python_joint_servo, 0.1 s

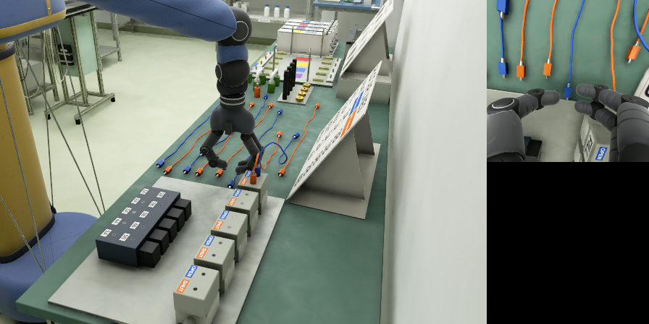R joints 86 32 -109 71 -69 3 127, 906 -292 47, 0 0 -100, 100 6 0, 24, tips 0 -24 159, 15 22 160, -15 22 160. Torso joints 849. Camera 1176 -1233 622, -22 84 -49, 97 26 2
arm.servo_j([1.504, 0.563, -1.901, 1.242, -1.202, 0.054, 2.209])
arm.gripper.move(0.024)
arm.move_thumb(0.000, -0.024, 0.159)
arm.move_index(0.015, 0.022, 0.160)
arm.move_middle(-0.015, 0.022, 0.160)
torso.move(0.849)

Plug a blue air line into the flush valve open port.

arm.servo_j([1.474, 0.558, -1.899, 1.226, -1.175, 0.035, 2.206])
arm.gripper.move(0.022)
arm.move_thumb(0.000, -0.023, 0.158)
arm.move_index(0.015, 0.021, 0.160)
arm.move_middle(-0.015, 0.020, 0.160)
